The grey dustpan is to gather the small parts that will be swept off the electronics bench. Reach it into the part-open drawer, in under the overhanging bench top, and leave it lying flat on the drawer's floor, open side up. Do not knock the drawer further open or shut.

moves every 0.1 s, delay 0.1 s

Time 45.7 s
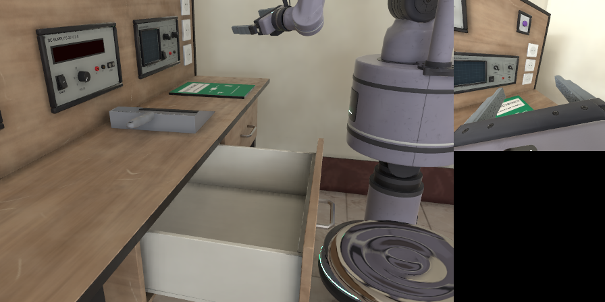C522 R516514573442507581574462555110e574432519

hold
R496503494498500500500
R489507484494500500500
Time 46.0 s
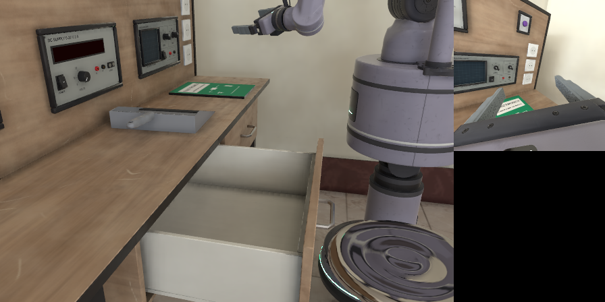C522 R515514572443508581574462556110e574432518

R482511474489500500500
R478513467485501501500
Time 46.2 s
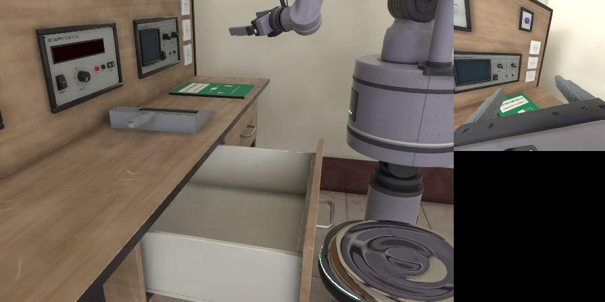C522 R511517567443514581574467558110e575431515

R476514463483502501500
R476515462482501501500
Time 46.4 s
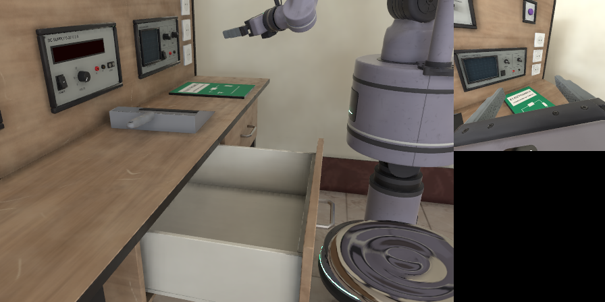C522 R506520559444523580576475560110e576431511

R477514463482501501500
R478513465482502501500
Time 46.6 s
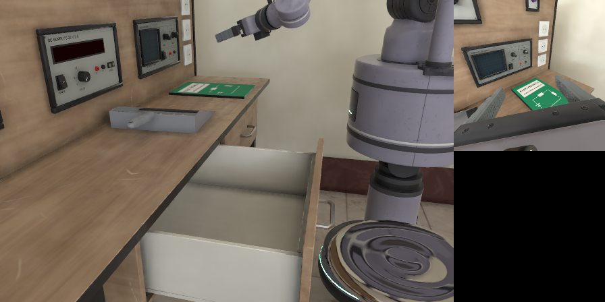C522 R501523551445532577577484562110e576431508

R478513465482502501500
R479513466481502501500
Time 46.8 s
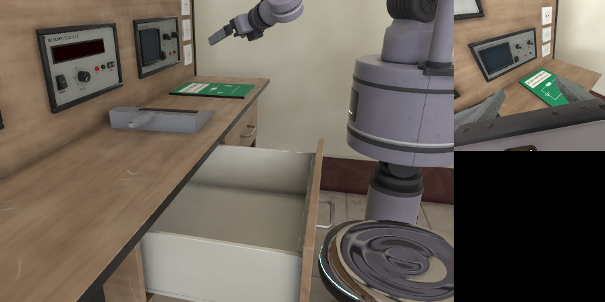C522 R496526543446541573578493562110e576432506

R480513467481502502500
R481512467482502502500
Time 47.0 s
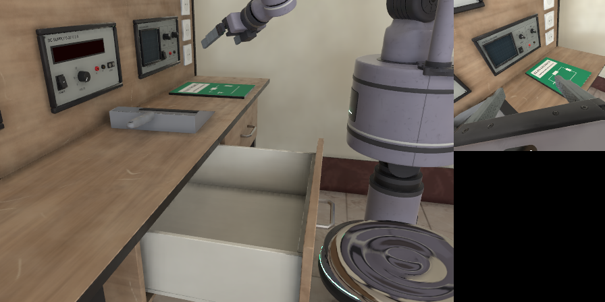C522 R492529536447550568580503560110e576433505

R481511468482503502500
R482511469482503502500
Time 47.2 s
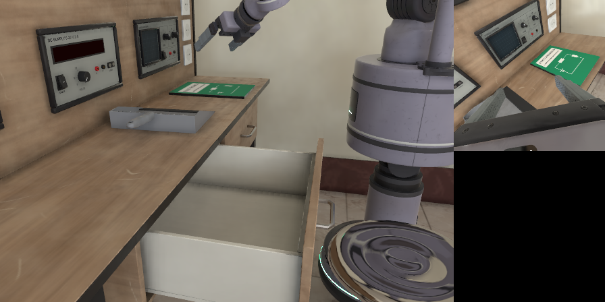C522 R488531528447557563581512557110e575434503

R482512470482503502500
R482511470482503502500
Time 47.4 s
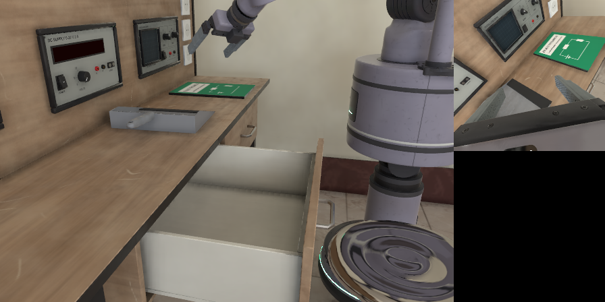C522 R484534521448564556583521552110e573435502

R482511470482503502500
R483511471483504502500
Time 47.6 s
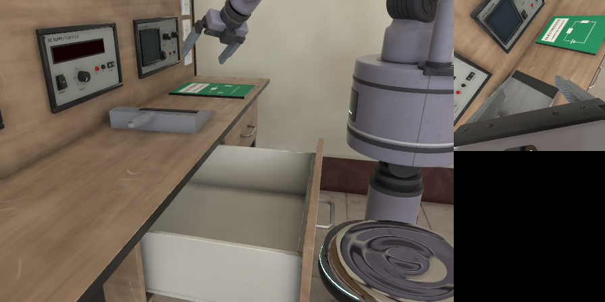C522 R480536515448570549584529547110e572437502

R483511472483504502500
R483511472482504502500
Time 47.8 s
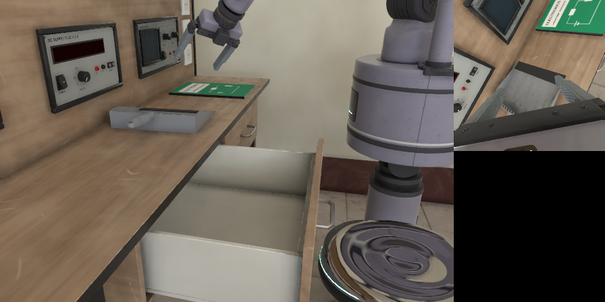C522 R476539508449575542585535540110e570439501

R484510473482505502500
R484510473483505501460
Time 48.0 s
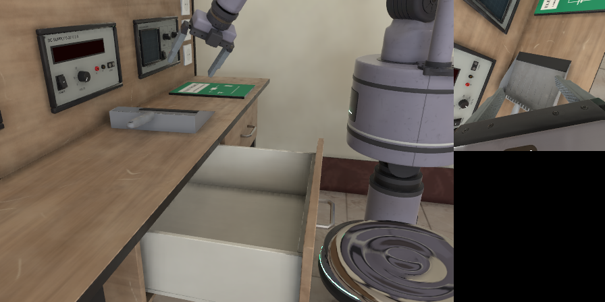C522 R472541502449579534586541531110e568441500

R484511474483505501460
R484512475483505502460
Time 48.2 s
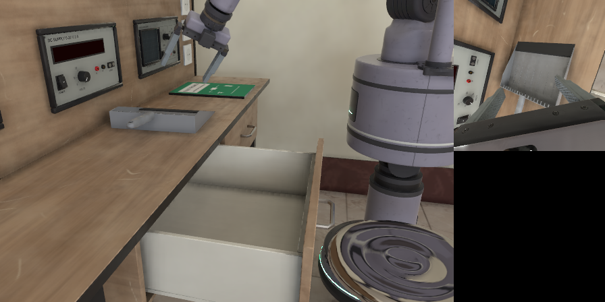C522 R469543495450583526586545522110e566443500

R485511477483506502500
R485511478483506502460
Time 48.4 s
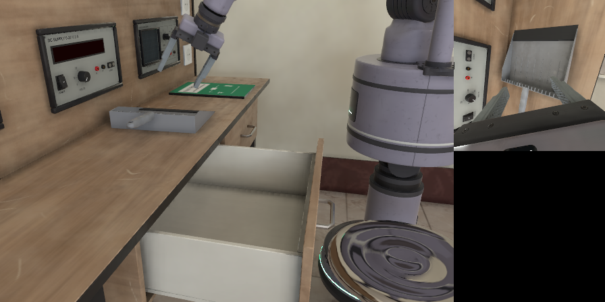C522 R465546490450585518586549512070e564446500

R485512480483506501480
R486512482483507501500
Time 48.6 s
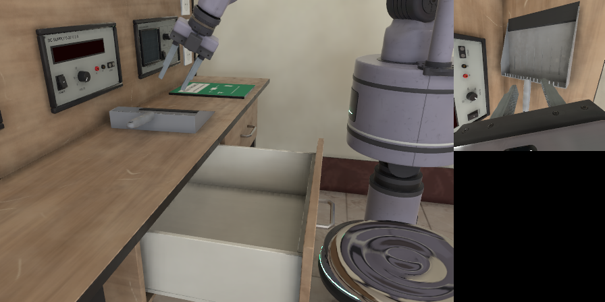C522 R462548485450586510586550501050e561449500

R488512485484507501500
R490512488486507500500
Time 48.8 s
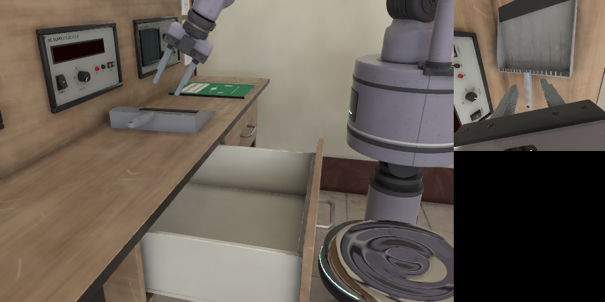C522 R459551481449586503586551490050e559452500

R491510492488506500500
R493508495491504500500
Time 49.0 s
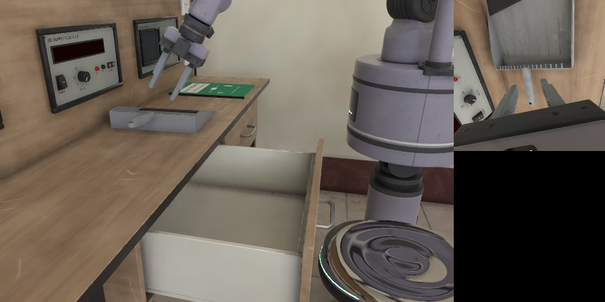C522 R457553479450586498585549482050e558454501

R497505498494503500500
R499503500
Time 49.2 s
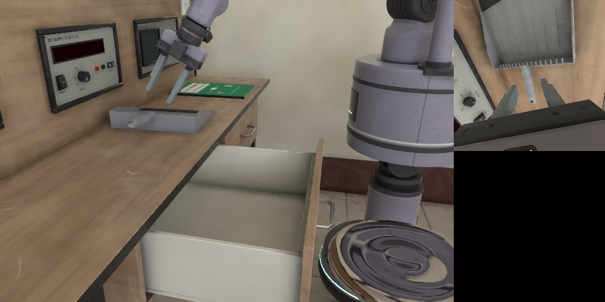C522 R456554478450586495585548477050e557455501

R500501501
hold
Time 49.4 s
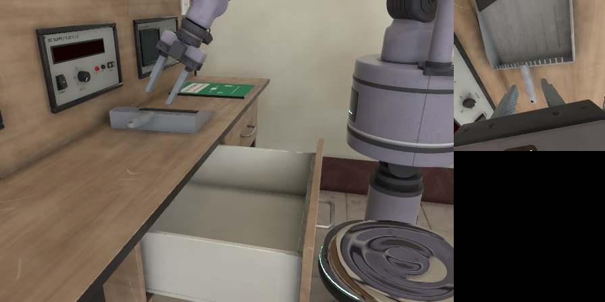C522 R456554478449586495585548477050e557456501

hold
hold
R494510500
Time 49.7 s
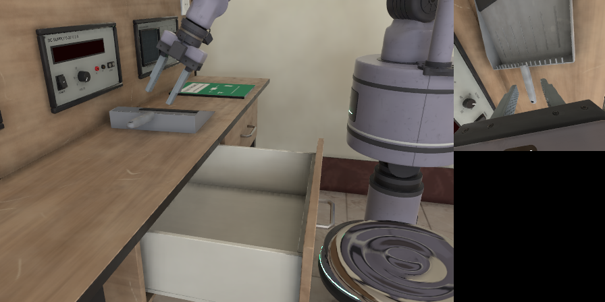C522 R456554478449586494585548477050e557455501

R487519499
R483526501500499500500
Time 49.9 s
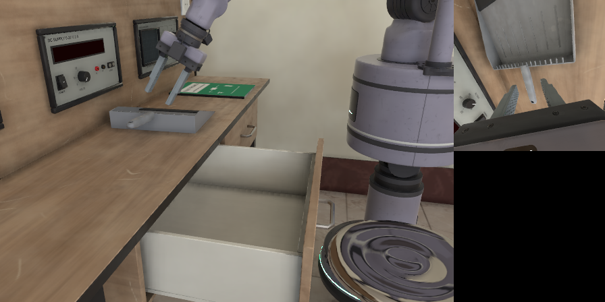C522 R454557478450586495585548477050e554460501

R483528503501499501500
R486526504
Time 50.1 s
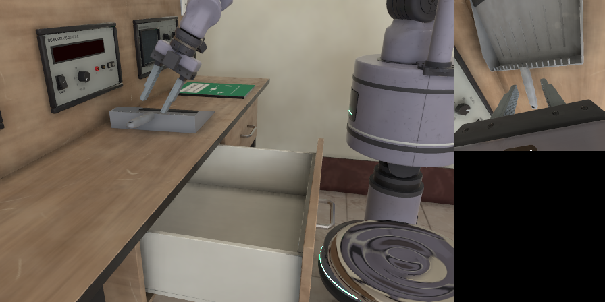C522 R450563478450586494585548477050e551467501

R488522504
R491517504
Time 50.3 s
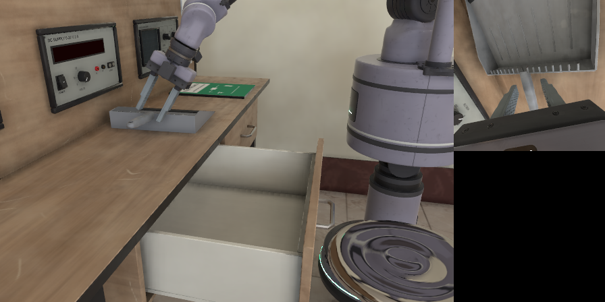C522 R448568479450586495585548478050e549472501

R494512503
R497506502
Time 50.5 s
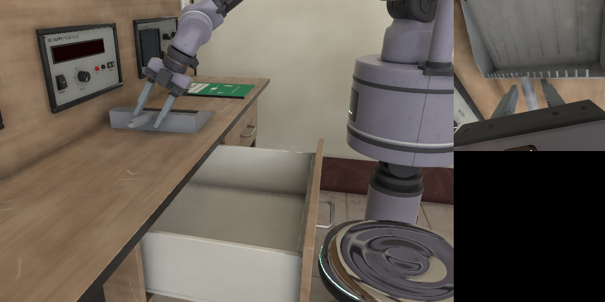C522 R446571480450586495585548478050e548475501

hold
hold
